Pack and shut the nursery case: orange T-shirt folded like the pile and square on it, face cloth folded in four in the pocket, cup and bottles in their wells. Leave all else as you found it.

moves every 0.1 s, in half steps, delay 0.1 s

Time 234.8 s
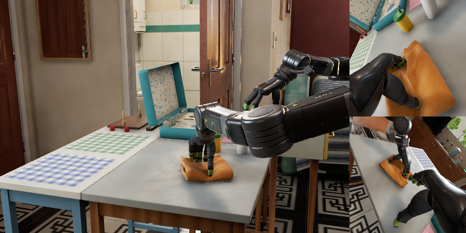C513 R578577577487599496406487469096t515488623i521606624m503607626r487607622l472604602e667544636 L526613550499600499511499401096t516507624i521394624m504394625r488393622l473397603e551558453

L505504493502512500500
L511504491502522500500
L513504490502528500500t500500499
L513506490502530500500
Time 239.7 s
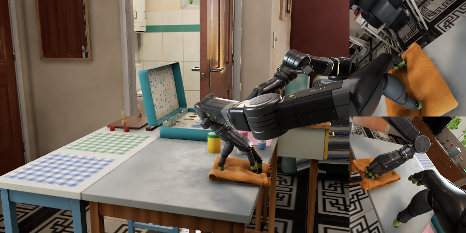C513 R578577577487599496406487469096t515488623i521606624m503607626r487607622l472604602e667544636 L551614541499600501406499534096t515509623i521402626m504394626r488393622l473397603e558556483

hold
Li500502501
Li500503502
Li500504501
Lt500498501
Li500502500
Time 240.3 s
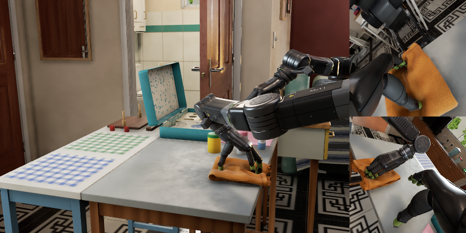C513 R578577577487599496406487469096t515488623i521606624m503607626r487607622l472604602e667544636 L551614541499600501406499534096t515509623i521403627m504394626r488393622l473397603e558556483

Li500501500
Lt500498500
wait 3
Lt500498501
hold
hold
Li500502501
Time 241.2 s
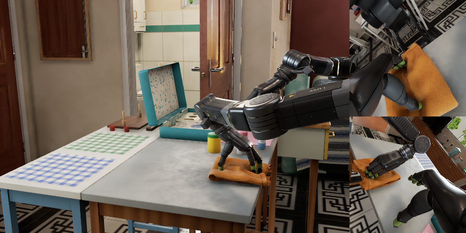C513 R578577577487599496406487469096t515488623i521606624m503607626r487607622l472604602e667544636 L551614541499600501406499534096t515510623i521403626m504394626r488393622l473397603e558556483

Lt500498500
hold
hold
Li500501500
Li500500499
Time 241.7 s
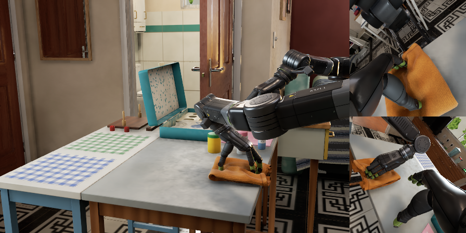C513 R578577577487599496406487469096t515488623i521606624m503607626r487607622l472604602e667544636 L551614541500600501406499534095t515509623i521403627m504394626r488393622l473397603e558556483

Li500499500
Li500499500
hold
Li500499500
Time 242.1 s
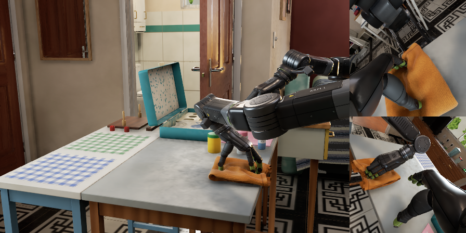C513 R578577577487599496406487469096t515488623i521606624m503607626r487607622l472604602e667544636 L551614541500600501406499534096t515509623i521403627m504394626r488393622l473397603e558556483

Li501497499
Li501495498
Li501494498
Li501492497
Li501491497
Li501490497
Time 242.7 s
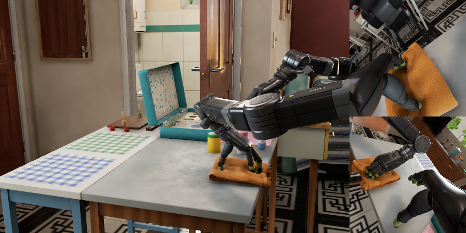C513 R578577577488599496406487469096t515488623i521606624m503607626r487607622l472604602e667544636 L551614541500600501406499534096t515509623i521400626m504394626r488393622l473397603e558556483

Li500491497
Li500492497
hold
Li500501501
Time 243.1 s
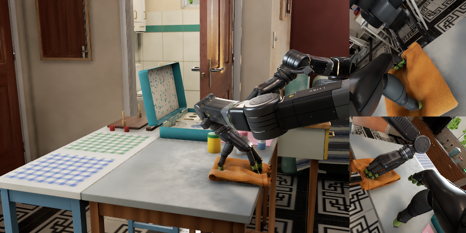C513 R578577577487599496406487469096t515488623i521606624m503607626r487607622l472604602e667544636 L551614541499600501406499534096t515509623i521392623m504394625r488393622l473397603e558556483

Li500503501
L502498496
L502488496498498498500
L500480496e494484501
L500474498500494498500
L498472498500492498500
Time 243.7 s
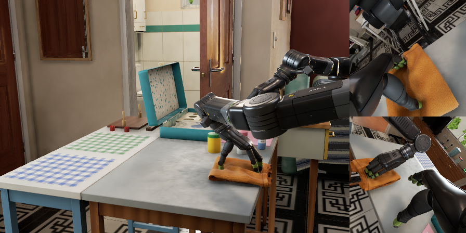C513 R578577577488599496406487469096t515488623i521606624m503607626r487607622l472604602e667544636 L550611541500600500406500533096t515508623i521394624m504394625r488393622l473397603e556554482

L500472498500490498500t500502501
L500472496500488500500t500503501
R500500496 L499470494500482500500t500504500
L497468490500474500500
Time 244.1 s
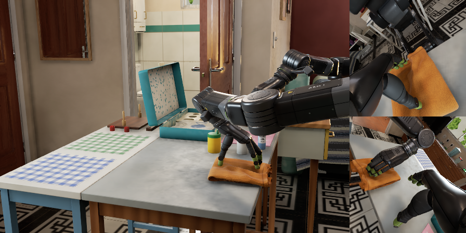C513 R578577577487599496406487469096t515488623i521606624m503607626r487607622l472604602e667544636 L550606541500600500403500526096t515511623i521394624m504394625r488393622l473397603e555553480

R502498496 L499468488500468500500
L498470484500464500500
R502498496 L498476484500460500500
L498482484500458500500e488500449
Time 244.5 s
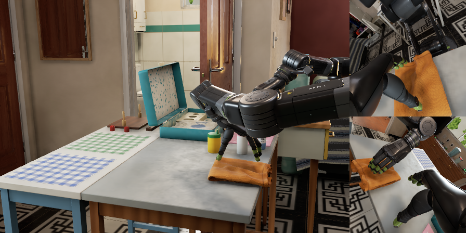C513 R578577576488599496406487469096t515488623i521606624m503607626r487607622l472604602e667544636 L549600539500600500400500503096t515512623i521394624m504394625r488393622l473397603e552553471

R502500496 L498490484500460498500e490502451
L500494484500464498500
R502500496 L502498484500464498500
L502496484502464500500
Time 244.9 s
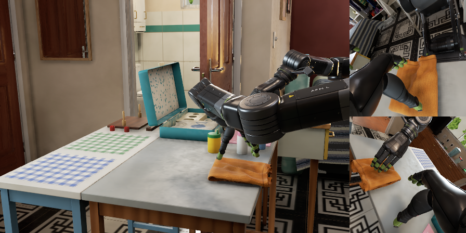C513 R578577576488599496406487469096t515488623i521606624m503607626r487607622l472604602e667544636 L549599536501600500403501476096t515512623i521394624m504394625r488393622l473397603e550554461

R502498498 L500498482502464500500
L500498482502464500500
R502500498 L500498482502464498500
L500500480502464498500
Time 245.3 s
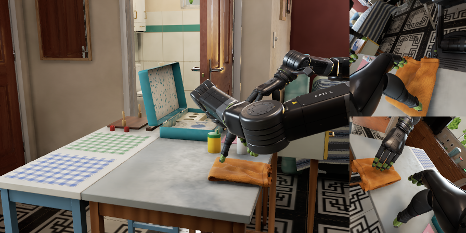C513 R578577576487599496406487469096t515488623i521606624m503607626r487607622l472604602e667544636 L549598533501600501412501452096t515512623i521394624m504394625r488393622l473397603e550556451

R500502496 L500500482502464498500
R499504492 L502498482502464498500e504502449
R499510490498500502500 L504496483502464498500
R499514488498502504500 L504498481502464498500
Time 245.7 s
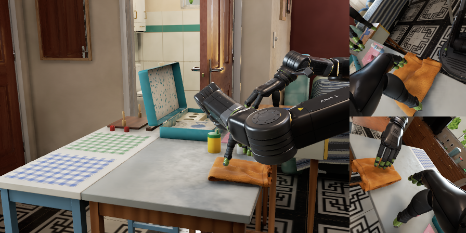C513 R578578575487599496406487469096t515488623i521606624m503607626r487607622l472604602e667545635 L549599529502600502427503431096t515512623i521394624m504394625r488393622l473397603e551557440

R499518488498502504500 L504498483504466498500
R498520486499502506500 L504498483504466498500
R500522484499502506500 L506498485504466498500
R502524482499502506500 L508498485504464498500
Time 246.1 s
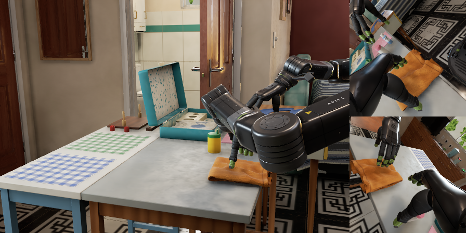C513 R577583573484599494406483470096t515488623i521606624m503607626r487607622l472604602e667548635 L550598526503600504446505416096t515512623i521394624m504394625r488393622l473397603e554559431

R500524482499504508500 L508500485504464498500
R498526482499504508500 L509500487506466499500
R498528480497504508500 L509500489506466499500
R498528480497504508500 L509500489506466499500e512496460
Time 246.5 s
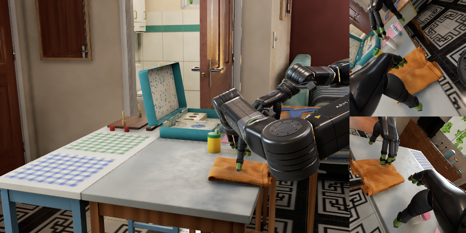C513 R576587570479598494406478472096t515488623i521606624m503607626r487607622l472604602e667551634 L551599524503600508466508406096t515512623i521394624m504394625r488393622l473397603e556559424

R500528480499504508500e497520494 L509502489506466499500
R500526480499502508500e497520494 L511504489508466499500
R498524482499502508500 L513504488510466499500
R498524482499504506500 L515508488510468499500
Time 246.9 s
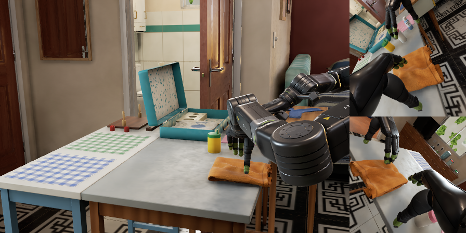C513 R576594566473596493407472475096t515488623i521606624m503607626r487607622l472604602e666557633 L553599522501599514493514401096t515512623i521394624m504394625r488393622l473397603e560559415

R498520482499506508500 L517508488512468501500
R502520480497504508500 L517510488514468502500
R506520479497504508500 L519512486514468502500
R508520479499506508500 L520512486514468502500
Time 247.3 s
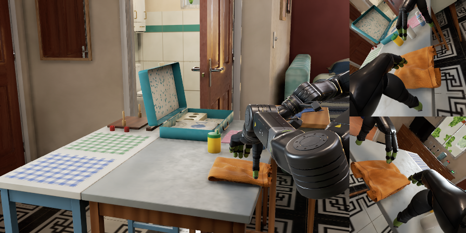C513 R575598562468594492408467478096t515488623i521606624m503607626r487607622l472604602e666563631 L556601520496598522515522404096t515512623i521394624m504394625r488393622l473397603e566564408

R510522479499506510500 L521514488515468504500
R510524479499506510500 L521514490515468506500
R509522477497506510500 L521514490515468506500
R509520477497508510500 L521514492515468508500
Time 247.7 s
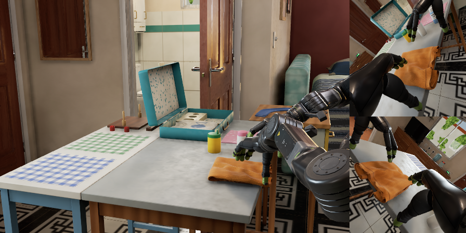C513 R576602559462592493410461482096t515488623i521606624m503607626r487607622l472604602e668568628 L559604518489595529532531411096t515512623i521394624m504394625r488393622l473397603e573570404

R511522477499508510500 L521516492515468508500
R513524476499508510500 L523516491515468510500
R511526475499508510500 L523516489516468512500
R510522479499506508500 L521514492513472511500
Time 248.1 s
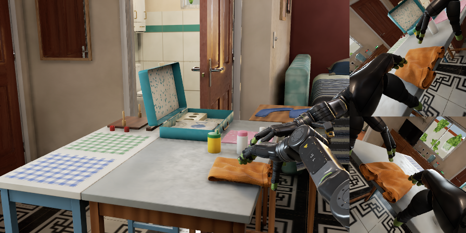C513 R579608553454589494412454488096t515488623i521606624m503607626r487607622l472604602e672579622 L564607516475590536551544426096t515512623i521394624m504394625r488393622l473397603e589586402

R505512487 L511508495507484507500
hold
L498500500500500502500
hold
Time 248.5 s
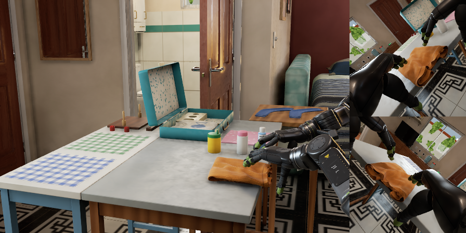C513 R580610551451587494413451490096t515488623i521606624m503607626r487607622l472604602e673582620 L566609516468587537556549433096t515512623i521394624m504394625r488393622l473397603e595590403

L498500500
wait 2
R498500500 L498500502
R496502500
L498500502
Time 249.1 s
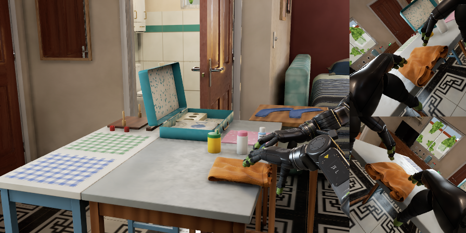C513 R579610551452587494413451490096t515488623i521606624m503607626r487607622l472604602e672582620 L566609516467587538556550433096t515512623i521394624m504394625r488393622l473397603e595590403

R496500500
hold
hold
R498504502500500502500 L496506504
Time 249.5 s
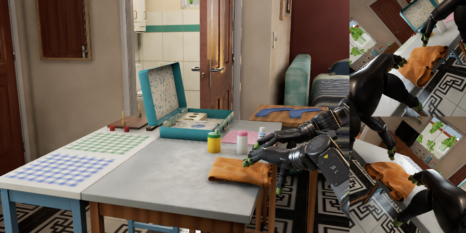C513 R579610551452587494413451490096t515488623i521606624m503607626r487607622l472604602e672582620 L565609516467587538556550433096t515512623i521394624m504394626r488393622l473397603e595590403

R496510502498502504500 L495514507502500502500
R494516503499502506500 L495520509504500504500e508506501
R494518501e506506495 L497520506504500504500
R494520501498500504500e504504498 L497522506504500504500
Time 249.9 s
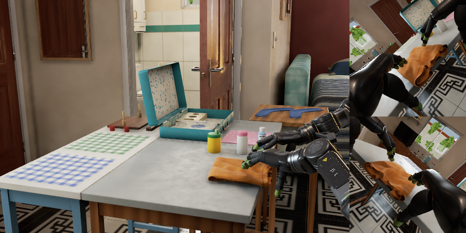C513 R578612552449586494415449491096t515488623i521606624m503607626r487607622l472604602e674583618 L565612517466586539555552434096t515512623i521394624m504394625r488393622l473397603e596591403

R494520501498500504500 L497524506
R498522500 L499526506502500502500
R498518500500500502500 L498524504
R498516500500500502500 L498522502
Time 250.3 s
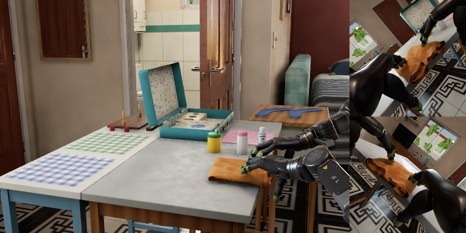C513 R577617552447585494416447491096t515488623i521606624m503607626r487607622l472604602e675584617 L564617519465584541554554435096t515512623i521394624m504394625r488393622l473397603e599593404

R498514500 L500518502502500500500
R498508500
hold
hold
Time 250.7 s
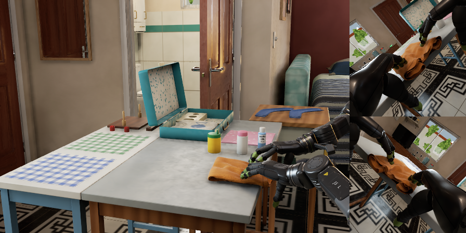C513 R577619552446584494416446491096t515488623i521606624m503607626r487607622l472604602e676585617 L564620519465584541554554436096t515512623i521394624m504394625r488393622l473397603e601594404

hold
R498500500 L498500500
R498504500 L498504500
R500506500 L498508500
R500508500 L500508500
R500508500 L500508498
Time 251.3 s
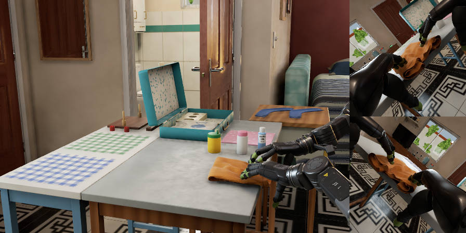C513 R577620552446584494416446491096t515488623i521606624m503607626r487607622l472604602e676585616 L564621519465584541554554436096t515512623i521394624m504393625r488393622l473397603e601594404

R498506500
R498504500 L498504500m500501500
Rm501499500 Li500501501
R500502500 Li500502501m500502500
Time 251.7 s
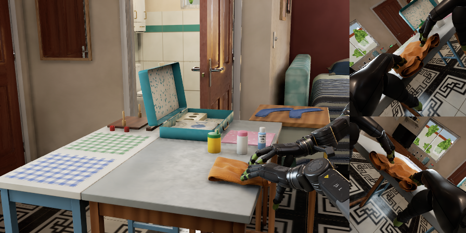C513 R577621552446584494416446491096t515488623i521606624m504607625r487607622l472604602e676586616 L564622519465584542554555436096t515512623i521393624m504392625r488393622l473397603e602594404

hold
R500502498i500499500 L500502500m500503500
R502502498m500498500 L502502498
R506502497 L506502497
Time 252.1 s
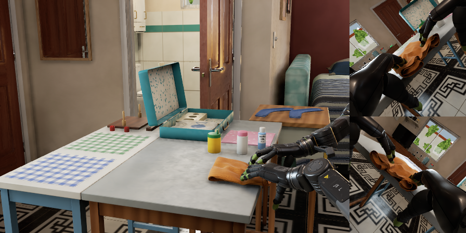C513 R577621551446584494416446491096t515488623i521606624m504607625r487607622l472604602e676586616 L564622519464584542554555436096t515512623i521394624m504393625r488393622l473397603e602594404

R510502497 L507502495m500503501
R509502495 L511502495i499502501
R511500495r501500499 L513502494
R511500495m500497500 L513502494m500504501
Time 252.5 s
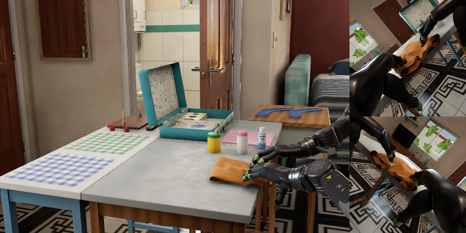C513 R579621551446584494416446491096t515488623i521606624m504607625r487607622l472604602e678586615 L566622518464584542554555436096t515512623i521394624m504393625r488393622l473397603e604594403

R511502495 L511502495
R511502495i500498501m500497501 L511502495
R511502495r499500501 L512502497i501502501
R512502497 L512502497
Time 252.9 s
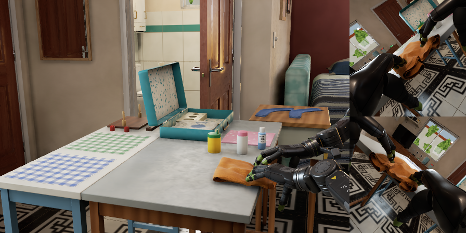C513 R582622550446584494416446491096t515488623i521606624m504607625r488607621l472604602e680586615 L569622517464584542554555436096t515512623i520394624m504393625r488393622l473397603e605594402

R508502497i500497500 L510502497
R506502497i500496501 L508504497
Ri500496501m500496501 Li500502501
Ri500495501
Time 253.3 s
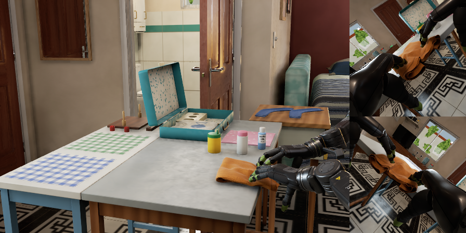C513 R583622549446584494417446491096t515488623i521605624m504607625r487607622l472604602e681586615 L570622516464584542554555436096t515512623i521394624m504393625r488393622l473397603e607594402

Ri500494502 L500502500m500504501
Ri500493502m501496501
Ri500492502
Ri500492502
Ri500492502
Ri500491502m500497500
Ri500491502
Ri500490502m500498500
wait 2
Ri499491502m500499500
hold
Rm499500500
hold
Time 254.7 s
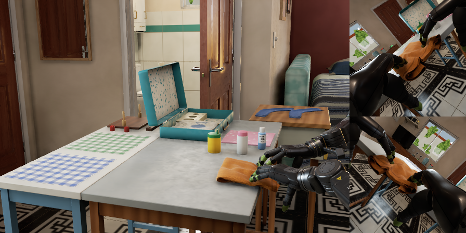C513 R583621549445584494417445491096t515488623i521601626m504606625r487607622l472604602e681586615 L571622516464584542554555436096t515512623i521394624m504394625r488393622l473397603e607594402

hold
Ri500491502
Rm501500500
hold
Rm501501500
Li500502500
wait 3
Li500503501
Rm499500501 Li500505501m501504500
Li500507502
Ri500491502 Li500507502
L500504500i500508502
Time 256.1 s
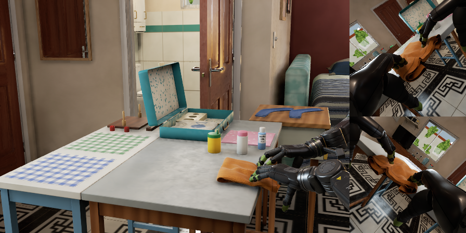C513 R583621549445584494417445491096t515488623i521601626m504607626r487607622l472604602e681586615 L571621516464583542554555436096t515513623i521398625m505395625r488393622l473397603e607594402

Li500509502
Rm500500499 Li500510503m500502501
Li499511503m500501501
R498504500t500504501i500496501r500496500l500497501 L498504500498500500500t500499500i500506502r500504500l499501501
R496498498500500500500t500503501i500499501m500495500l500498501 L496502502500500502500t500495502i500505501m500502500r500510500l500506503
R494496499500498502500t500506501i500499500r500496500l500498501 L494500503t500499501i500499500m500501500r500501500l500501501
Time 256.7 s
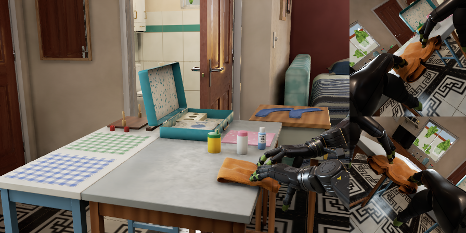C513 R583621549446584494417445491096t515490623i521601626m504607625r487605622l472602603e681586614 L571621516463583542553556436096t515512623i521399626m504395626r488395622l472398603e607595402

R492496499500498504500i501500500m500494500r500496500 L494498505502500502500t500495501m500504500r500503500l500502501
R490496501500500504500t500505501i500501500m500495500r500496500l500495503 L493498505504500504500t500493501m500504500r500505500l500501501
R490498501499500506500m500495500r500495500l500495503 L493498507504500504500t500494501i500499500r500505500l500501501
R490498501499500506500t500507500m500494500r500495500l500494503 L493498507504500504500t500491501i500498500m499508500r500505500l500505502
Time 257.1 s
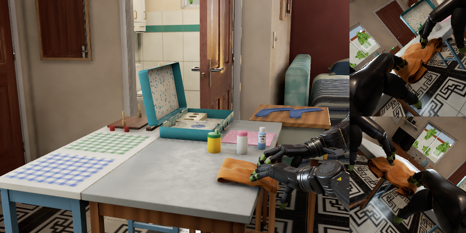C513 R582620549443582494419443491091t515495624i521602625m504600625r487600622l472600605e681587614 L570621517461581544552559438092t515506624i521398625m505399625r488402622l472401605e608595402

R492498499499500506500t500507500i500501500m500494500r500495500 L493498507505500506500t500498501i500499500m499500500r499500500l500501501
R490496499499500506500t500494498i500502499m500494500r500495500l500496502 L493498507504498504500t500499500i500502500m499500500
R490496499t500490498m500494500r500495500l500496502 L495496507504500502500t499504498i500505500m500503500r500504500l500499500
R488494499500500502500m500491500r500491500l500496502 L493494507502500502500t500497499i500510500m500511500r500510500l500505502
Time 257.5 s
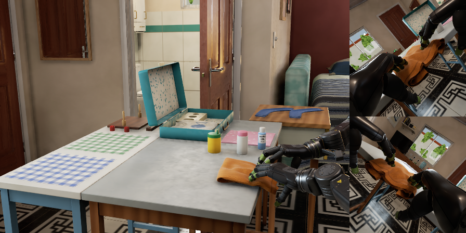C513 R580620548439579493421439491085t515498624i521601626m504593625r487594622l472594608e681588613 L568620519459579546550562440087t515502626i521399625m504401625r487403622l472403606e610597403

R490494499500500502500t500497500m500495500r500495500l501496501 L493494507t500492499i500512500m500512500r500512500l500508503
R490494499m500492501r500492500l500495501 L493494507t500490500i500512500m500512500r500512500l500509503
R492494499m500495500l500495500 L494494505502500500500t500490500i500512500m500510500r500505500l500509501
R490494499500500502500m500491500r500491500l500495500 L494494505t500489500i500512500r500505500
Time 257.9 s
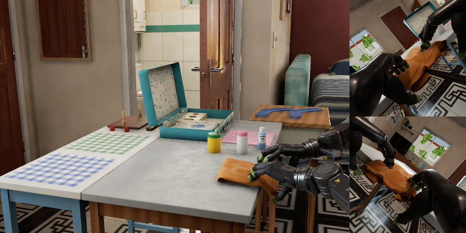C513 R578618548438578493422438491086t515492624i521599626m504585625r487586622l472588609e680589613 L567619520458578547550563440065t515494625i521413625m504414626r487417622l472411609e609597404

R490492499m500495500r500495500l500496500 L493494505t500490500i500506500m500505500r500505500l500505500
R490492499500500500500m500491500r500495500l500495500 L493494507t500490500i500507500m500506500l500505500
R492492499500500496500m500495500r500495500l500495500 L493492507498500498500t500497500r500505500l500506500
R494494499499500494500m500495500r500494500l500491500 L495492507496500496500t500495500i500509500m500509500r500505500l500510500
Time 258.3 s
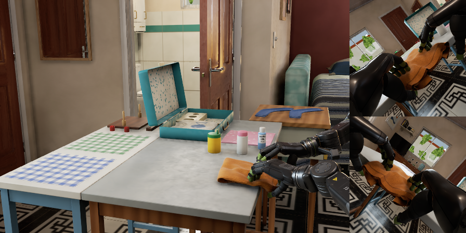C513 R577617548438578493423437491082t515492624i521599626m504578625r487579622l472582609e679589612 L566618521458577548550563441048t515483625i521421625m504420626r487421622l472418609e608597405

R492490499501500492500m500495500r500495500l500495500 L497490506493500495500i500505500m500506500r500505500l500505500
R492490499501500492500m500490500r500492500l500492500 L497488506493500495500t500492500i500509500m500509500r500509500l500506500
R492490499501500492500t500505501i500502499m500500499r500510500l500511500 L495488509493500495500t500495500i500506500r500505500l500505500
R494490499501500492500t500502500i500503499m500499500r500501500l500501500 L497490508493500495500t500495500i500506500m500506500r500505500l500505500
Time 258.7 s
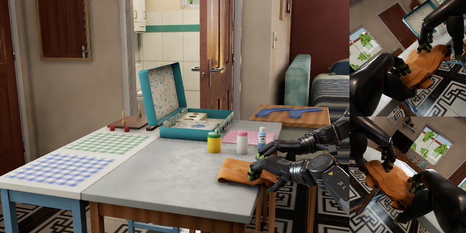C513 R576615548442581493419442491078t515492624i521599626m504569626r487571622l472573609e675588614 L566616522461581544552559438032t515477625i521430626m504430626r487430622l472427609e602597407

R494490499501500492500t500507500i500498499m500495500r500494500l500494500 L497490506495500494500t500495500i500506500m500506500r500505500l500505500
R494492499501500494500t500511500i501494499m500490501r500487500l500491499 L498490504496500496500t500494500i500506500m500506500r500505500l501505500
R496494498t500511500m500495500r500487500l500490500 L496492502t500494500i500506500m500506500r500505500l501505500
R496494498500500498500t500511500i500491500m500494500r500494499l500492500 L498494502498500498500t500494499i500505499m500506499r500506500l500505500
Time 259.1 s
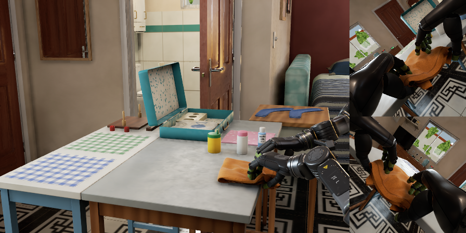C513 R575614547446584494417446490063t515502625i521594626m504564626r487567622l472571609e672588614 L565614524463583541553555436019t515471625i521437626m504437626r487436622l472434609e599597409

R496496498t500511500i500489500m500495500r500494499l500495500 L498496502t500498499i500502499m500502499r500506500l500506500
R496496498t500512500i500489500m500494500r500495500l501494500 L498496502t500494498i500504499m500503499r500508500l500508500
R496496500t500512500i500491500l501495500 L496498502t500490498i500505499m500503499
R496496500500500498500t500506500i500496500m500497500r500496500l500494500 L496498502t500489497i500506499
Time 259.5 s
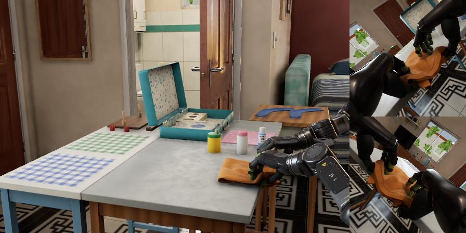C513 R574613547447584494416446490043t515513625i521583626m504559626r487560621l472564609e671588614 L565613524464584541554555436012t516467624i521441625m504440625r487442622l472440609e598597410

R498496500t500506500i500495500 L496498502
R498496500t499507500i500494500m500494500r500494500l500494500 L498498500500500498500t500492497i499506498m501503499r500502500l500501500
R498496500t499507499m500493499l500494500 L498496500l500501500
R498496500t500508500i500494500m500493499r501495500l500494500
